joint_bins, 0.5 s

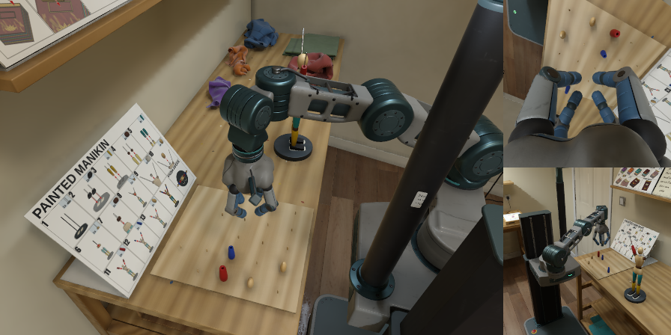R joints 5 -114 59 29 -46 94 86, 20 446 191, 5 0 -100, 37 93 2, 34, tips 0 -27 157, 26 0 158, 0 26 157, -27 0 157. Torso joints 590. Base. Camera -446 306 758, 70 20 -68, 28 -96 0

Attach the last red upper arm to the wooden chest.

68 154 175 75 151 141 177 54 128 128 128 128 128 128 128 128 128 128 128 128 123 128 128 128
